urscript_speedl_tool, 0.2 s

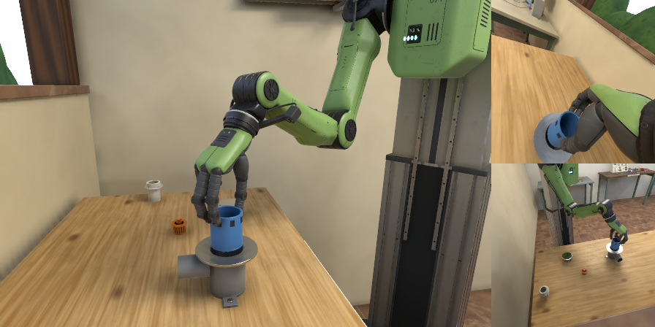R -35 205 489, 0 100 0, -63 0 -78, 51, tips 15 12 125, 24 78 126, 7 78 126, -10 42 58. Base. Camera 357, 0 24 97, 100 0 0

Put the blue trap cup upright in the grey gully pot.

speedl(in_tool([-0.007, -0.001, 0.054, 0.00, 0.00, 0.02]), a=5)
rq_move(160)
set_thumb([0.000, 0.000, 0.000])
set_index([0.000, 0.000, 0.000])
set_middle([0.000, 0.000, 0.000])
set_ring([0.000, 0.000, 0.000])
set_base([0.000, 0.000, 0.00])
